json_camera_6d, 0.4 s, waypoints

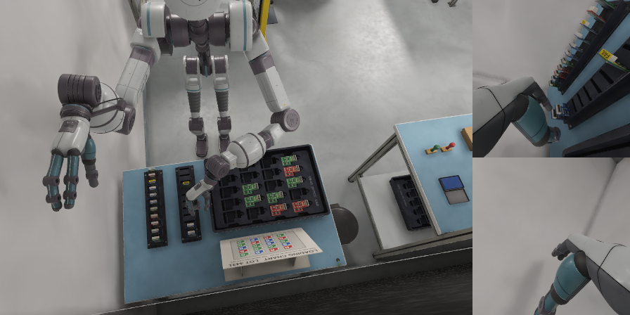R -356 75 699, 3 98 22, 4 21 -98, 119, tips 21 -14 152, 30 130 154, 6 130 154. L -176 252 1461, 10 86 49, 93 -26 27, 26, tips 21 -26 153, 22 -91 155, 8 -54 92. Base. Camera 1582, 2 -40 -92
{"right": {"position": [-0.356, 0.075, 0.699], "rotation": [0.999, -0.038, 0.028, 0.035, 0.215, -0.976], "gripper": 0.119, "thumb": [0.021, -0.014, 0.152], "index": [0.030, 0.130, 0.154], "middle": [0.006, 0.130, 0.154]}, "left": {"position": [-0.176, 0.252, 1.461], "rotation": [-0.359, -0.431, 0.828, 0.928, -0.258, 0.268], "gripper": 0.026, "thumb": [0.021, -0.026, 0.153], "index": [0.022, -0.091, 0.155], "middle": [0.008, -0.054, 0.092]}, "base": [0.000, 0.000, 0.000]}

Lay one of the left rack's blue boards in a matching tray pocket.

{"right": {"position": [-0.356, 0.075, 0.699], "rotation": [0.999, -0.038, 0.028, 0.035, 0.215, -0.976], "gripper": 0.119, "thumb": [0.021, -0.014, 0.152], "index": [0.030, 0.130, 0.154], "middle": [0.006, 0.130, 0.155]}, "left": {"position": [-0.220, 0.295, 1.466], "rotation": [-0.128, -0.347, 0.929, 0.986, -0.146, 0.081], "gripper": 0.026, "thumb": [0.022, -0.026, 0.154], "index": [0.022, -0.090, 0.155], "middle": [0.008, -0.054, 0.093]}, "base": [0.000, 0.000, 0.000]}
